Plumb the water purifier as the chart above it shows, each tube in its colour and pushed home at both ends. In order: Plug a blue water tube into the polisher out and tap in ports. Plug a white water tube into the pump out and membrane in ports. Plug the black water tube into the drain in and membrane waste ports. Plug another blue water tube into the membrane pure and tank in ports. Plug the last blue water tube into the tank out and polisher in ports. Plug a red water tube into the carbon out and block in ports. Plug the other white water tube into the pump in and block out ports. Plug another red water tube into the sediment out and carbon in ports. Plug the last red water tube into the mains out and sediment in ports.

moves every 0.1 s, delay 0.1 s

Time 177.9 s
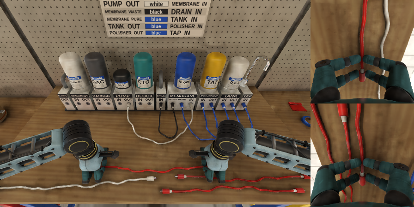C544 R549636303498600498501502600002t519491609i519509609m481513608r481487609e617573267 L448636303501600499501499400002t519508609i519490609m481487609r481513609e384576263 E500545

hold
R499493500500498500500 L502493501500502500500
R497485501500495500500 L504486502500505499500
R495474502500491500500 L506475504500509499500
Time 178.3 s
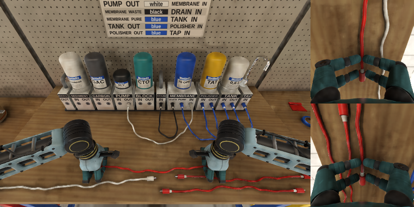C544 R549635303498600498500502600002t519491609i519509609m481513608r481487609e617573267 L449635303501600499500499400002t519508609i519490609m481487609r481513609e384576263 E500545

R493466502500487500500 L508468505500513500500
R492462502500484500500 L509464506500515500500
R491463504500483500500 L509465506500516500500
R491467506500483500500 L510469507500517500500
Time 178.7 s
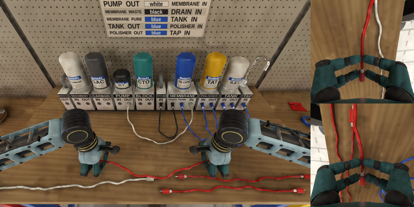C544 R547624304499600498487502599002t519491609i519509609m481513608r481487609e617571269 L451625305502600499486499401002t519508609i519490609m481487609r481513609e385574266 E500545

R490471507500483500500 L511473507500517500500
R490476508500482499500 L513477508500517500500
R489480508500482499500e490494517 L513480508500517500500
R488483509500482500500 L514483509500518500500
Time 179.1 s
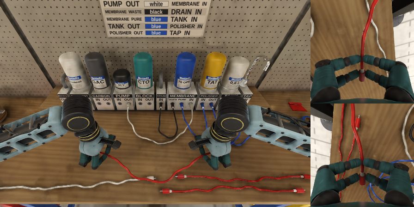C544 R545615306499600498468502595002t519491609i519509609m481513608r481487609e614569274 L455617307501600499468499405002t519508609i519490609m481487608r481513609e388573271 E500545

R487484510500482500500 L514485510500518500500
R486485512500481500500 L514486511501519500500
R486486513500481499500 L515486512501519500500
R486488513500481500500 L515487513501519500500e515494519
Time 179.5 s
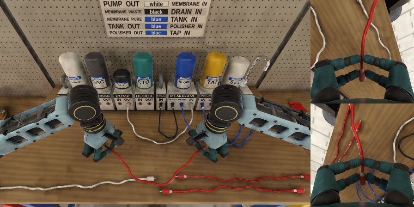C544 R540610310500600497447502585002t519491609i519509609m481513608r481487609e609567281 L459612312501600499447500415001t519508609i519490609m481487608r481513609e393573278 E500545

R486489514501481500500 L516488513501519501500e515489519
R485490514501481500500 L516490514501520501500e514485519
R484491515501481500500 L516491515501519501500e515487518
R485494514501483499500 L515494513501517500500
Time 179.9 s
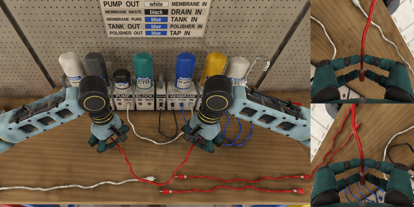C544 R536607315501600498430502571002t519491609i519509609m481513608r481487609e604566286 L464608317500600499430499429001t519508609i519490609m481487608r481513609e398569284 E500545

R488496512501486499500 L512495510501513500500
R492498507 L508497506501509500500
hold
hold
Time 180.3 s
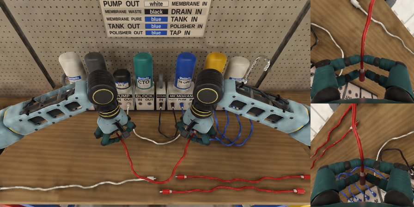C545 R533606318502600499422503563002t519491609i519509609m481513608r481487609e601566288 L468607319499600500422499437001t519508609i519490609m481487608r481513609e401568286 E500545

hold
hold
B500501500
B503508500
B507521500
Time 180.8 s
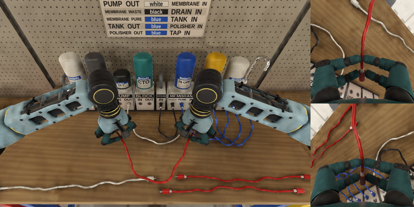C544 R533606318502600499422502562002t519491609i519509609m481513608r481487609e600566289 L468607320499600500421500438001t519508609i519490609m481487608r481513609e401568287 E500545

R497499500500500500500 B512536501
B515547501
R494499501 B517554501
B517554501
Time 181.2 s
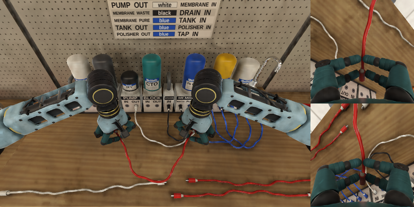C544 R532606318502600499422502562002t519491609i519509609m481513608r481487609e596566290 L467607320499600500422500438001t519508609i519490609m481487608r481513609e397568288 E500545

L502499497500500500500 B516549501
B513540501
B509527500
hold
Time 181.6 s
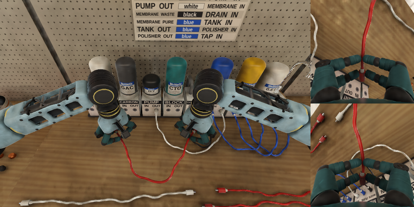C545 R534606318502600499422503562002t519491609i519509609m481513608r481487609e602566288 L468607319500600500422500438001t519508609i519490609m481487608r481513609e402568286 E500545

hold
L505498498
hold
hold
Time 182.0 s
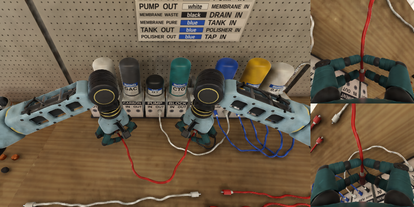C544 R533606318502600499422502562002t519491609i519509609m481513608r481487609e600566289 L468607319499600500421500438001t519508609i519490609m481487608r481513609e401568287 E500545

hold
hold
hold
hold
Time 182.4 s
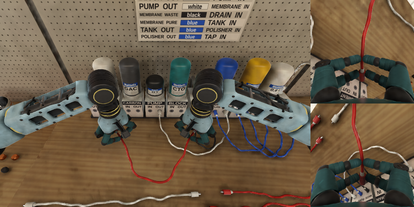C545 R533606318502600499422502562002t519491609i519509609m481513608r481487609e601566289 L468607319500600500422500438001t519508609i519490609m481487608r481513609e401568287 E500545

hold
hold
hold
R499499503500497500500 L502499503500503500500
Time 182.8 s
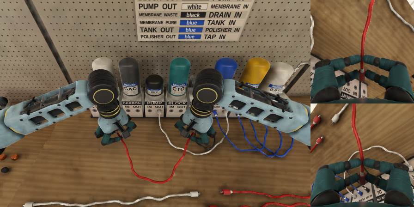C544 R533606318502600499422502562002t519491609i519509609m481513608r481487609e600566289 L468607320500600500422500438001t519508609i519490609m481487608r481513609e401568287 E500545

R498500507500493500500 L506500507500507500500
R498501512500488500500 L510501514500512500500
R498502516501484500500 L512503519501516501500
R498504518501482500500 L513504523501519501500
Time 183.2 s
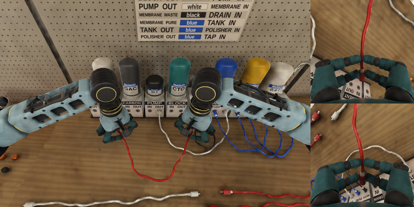C544 R533606321502600499417502556002t519491609i519509609m481513608r481487609e599566290 L470607323499600500417499445001t519508609i519490609m481487608r481513609e404568289 E500545

R498505519501481500500 L513505523501519500500
R497506518501482500500 L513506523501519500500
R496505518501484500500 L513507522501518500500
R495506518501485500500 L511508522501517500500
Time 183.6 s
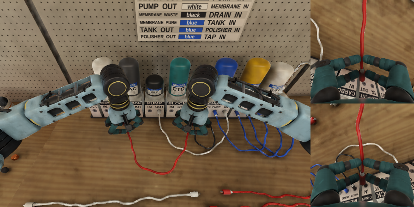C545 R532608327502600500408502540002t519491609i519509609m481513608r481487609e597566291 L473609329499600500408499461001t519508609i519490609m481487608r481513609e408568292 E500545

R495506519501487500500 L509509522501516500500
R495506518501488500500 L508510522501516500500
R495506517501489500500 L509512522501516500500
R495508516501490500500 L508516522501515500500
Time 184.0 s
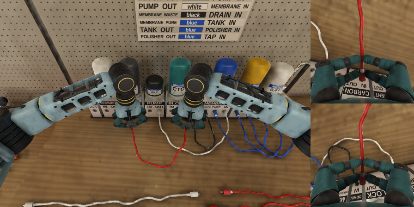C545 R531610333502600500403502525002t519491609i519509609m481513608r481487609e594566293 L477612337499600500402499479001t519508609i519490609m481487608r481513609e414568295 E500545

R496509515500490500500 L507520522501515500500
R496510515500491500500 L505522521501513500500
R496510514500492500500 L504523520501510500500
R496509513501493500500 L503524519
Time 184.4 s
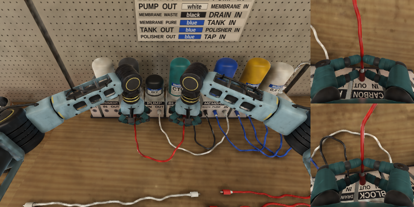C545 R530613339502600500401502514002t519491609i519509609m481513608r481487609e590567295 L479618345499600501400499495001t519508609i519490609m481487608r481513609e419569297 E500545

R497507511501494500500 L501524517501503500500
R498506508 L500520514
R499504506501497500500 L499516510
hold
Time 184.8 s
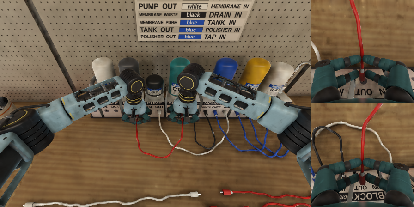C545 R529615343502600501400502507002t519491609i519509609m481513608r481487609e588567296 L480626351499600501400499501001t519508609i519490609m481487608r481513609e424571297 E500545

L499505502
R500500499
L500500499
hold
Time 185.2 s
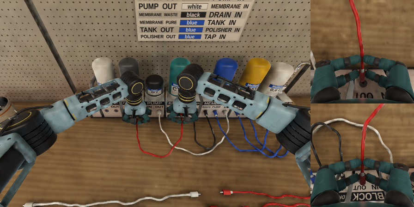C545 R529616344502600501400502506002t519491609i519509609m481513608r481487609e587567296 L479628352499600501400499501001t519508609i519490609m481487608r481513609e425571297 E500545

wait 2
L498499500
L497499501
L497499502
L498499502
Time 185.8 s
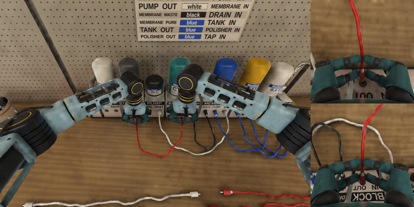C545 R529616344502600501400502506002t519491609i519509609m481513608r481487609e587567296 L479628353499600502400499501001t519508609i519490609m481487608r481513609e424571297 E500545

L499500503
L500500503
L500500503
L500499503
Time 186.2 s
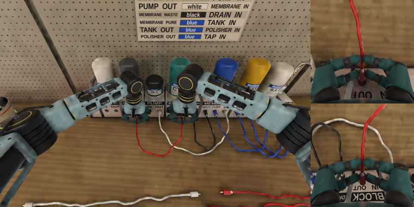C545 R529616344502600501400502506002t519491609i519509609m481513608r481487609e587567296 L479628354499600501400499501001t519508609i519490609m481487608r481513609e425571298 E500545

hold
hold
hold
hold
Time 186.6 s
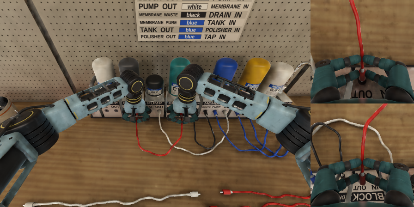C544 R529616344502600501400502506002t519491609i519509609m481513608r481487609e587567296 L479628355499600502400499501001t519508609i519490609m481487608r481513609e426571298 E500545

L500500500
L500501501
L500501502
L500500503
L500500504
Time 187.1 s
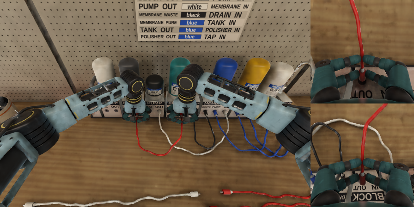C544 R529616344502600501400502506002t519491609i519509609m481513608r481487609e587567296 L479628355499600502400499501001t519508609i519490609m481487608r481513609e426571298 E500545

L500500505
L500500506
L500500507
L500500507
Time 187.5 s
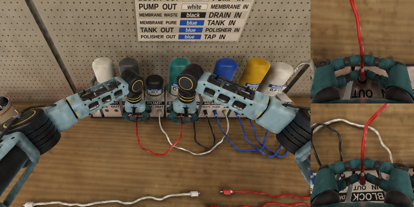C544 R529616344502600502400502506002t519491609i519509609m481513608r481487609e587567297 L479629357499600502400499501001t519508609i519490609m481487608r481513608e427571299 E500545

L499500507i500506497r500496498
L499500506m500504498r500495497
Lt500496497i500506496
Li500506496
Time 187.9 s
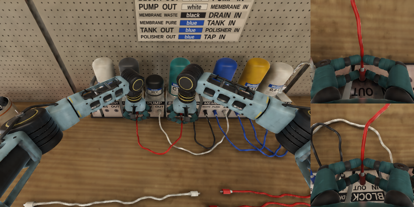C544 R529616344502600501400502506002t519491609i519509609m481513608r481487609e587567297 L479629358499600502400499501001t519508609i519491609m481488608r481513608e428571299 E500545

Li500507496m500505498r500494497
Lt500497498i500505497m500503499r500496498
hold
L500500502t500496497m500504498
L500500500i500506496r500495497
L500501498i500507495m500505497
L500501497t500495497r500494497
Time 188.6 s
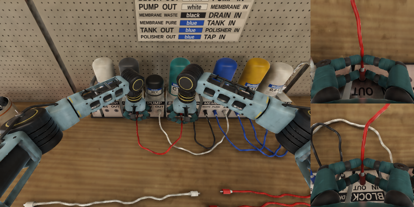C544 R529616344502600502400502506002t519491609i519509609m481513608r481487609e587567297 L479628358499600502400499501001t519508609i519491609m481488608r481513608e428571299 E500545

L500500496
L500500495
L500500494
hold
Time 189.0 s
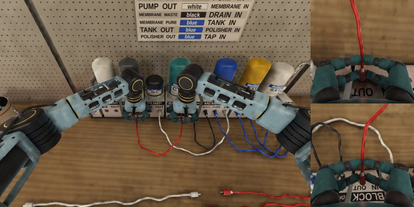C545 R529616344502600501400502506002t519491609i519509609m481513608r481487609e587567296 L479628356499600502400499501001t519508609i519491609m481488607r481513608e427571298 E500545

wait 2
Lt500496497i500506496m500504498r500495497
Lt500497498i500505497m500502499r500497498
Li500504497
L500500497t500500498i500501498m500501500r500499499
L501500498t500506499i500496499m500497501r500502500
Lt500509500i500492500m500494502r500505501
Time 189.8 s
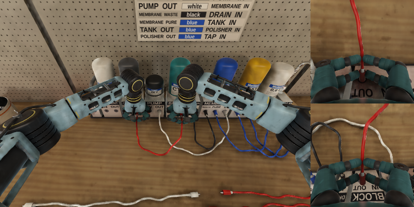C545 R529616344502600501400502506002t519491609i519509609m481513608r481487609e587567296 L479628356499600502400499501004t519510609i519490609m481487608r481513608e427571298 E500545

Lt500509500i500492500r500505501
Lr500505501
L500499500m500498500r500502501
Li500499500
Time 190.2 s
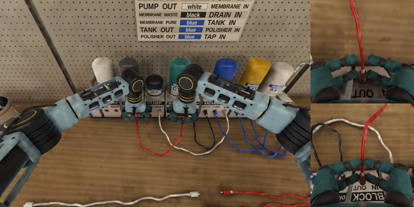C545 R529616344502600501400502506002t519491609i519509609m481513608r481487609e587567296 L479629356499600502400499501019t519518609i519482609m481482609r481518609e427571298 E500545

hold
hold
L499491498500500499500i500499500m500499500
L499483497t500501500r500501500
R500499499499500500500 L498474493499498499500e493488502
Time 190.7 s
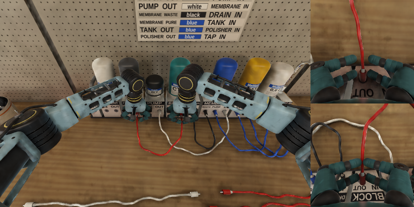C545 R529616344502600501400502506002t519491609i519509609m481513608r481487609e587567296 L479628356499600502400499501020t519518609i519482609m481482609r481518609e427571298 E500545

R499499499 L496470488499496500500
R497500498 L490469478498492500500
R495500498 L484470469498488500500
R494500498 L479478464497485500500
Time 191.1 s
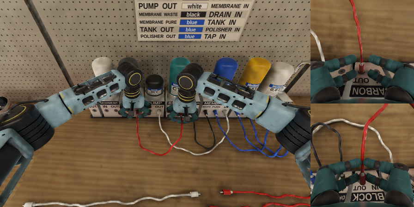C545 R528616344502600500400502506002t519491609i519509609m481513608r481487609e587567296 L478619353500600501400500497022t519519609i519481609m481481609r481519610e423567298 E500545

R493499499 L477486464497483500500
R493500499 L478493467498482500500
R494500499501499500500 L479498470498481500500
R495501498 L481499474499480500500
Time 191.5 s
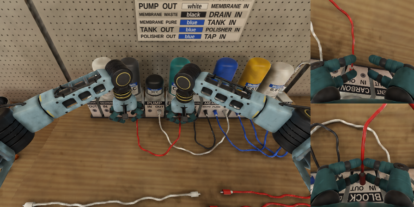C545 R526616344502600500400502506002t519491609i519509609m481513608r481487609e585567297 L472613342500600499402500480022t519519609i519481609m481481609r481519610e413567294 E500545

R495501498500498500500 L482501476499479500500
R494502499500498500500 L482502477499479500500
R494503500500497500500 L482503478499478500500
R495503500 L482503479499478500500
